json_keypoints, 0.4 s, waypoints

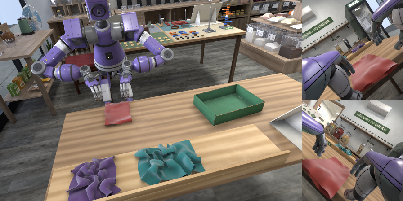R 456 -88 57, 53 16 -83, 79 24 56, 43, tips 15 18 124, 21 76 125, 4 77 125, -13 77 122. L 445 58 36, 52 -12 -85, -83 17 -53, 49, tips 15 -13 125, 21 -77 125, 4 -77 125, -13 -78 122. Base. Camera 1442 53 658, -81 14 -57, 22 97 -7
{"right": {"points": [392.0, -107.6, 156.6, 431.1, -95.9, 39.5, 480.9, -80.8, 74.4], "thumb": [15.0, 18.5, 124.1], "index": [20.8, 75.9, 125.3], "middle": [3.8, 76.5, 125.3], "ring": [-12.8, 77.2, 121.8]}, "left": {"points": [382.2, 71.7, 137.4, 416.0, 63.7, 17.4, 473.5, 52.0, 54.4], "thumb": [15.3, -12.7, 124.7], "index": [21.0, -76.9, 125.5], "middle": [4.2, -77.1, 125.2], "ring": [-12.6, -77.7, 121.9]}, "base": [0.0, 0.0, 0.000]}

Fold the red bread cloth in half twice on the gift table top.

{"right": {"points": [363.1, -86.2, 117.0, 413.2, -70.7, 4.5, 459.9, -56.6, 45.2], "thumb": [15.0, 17.6, 124.1], "index": [20.8, 76.9, 125.3], "middle": [3.8, 75.5, 125.3], "ring": [-12.8, 77.8, 121.8]}, "left": {"points": [364.1, 82.0, 108.2, 414.4, 68.4, -4.3, 460.8, 55.6, 35.3], "thumb": [15.3, -17.7, 124.7], "index": [21.0, -75.4, 125.5], "middle": [4.2, -74.8, 125.2], "ring": [-12.6, -77.2, 121.9]}, "base": [-0.1, 0.0, 0.000]}
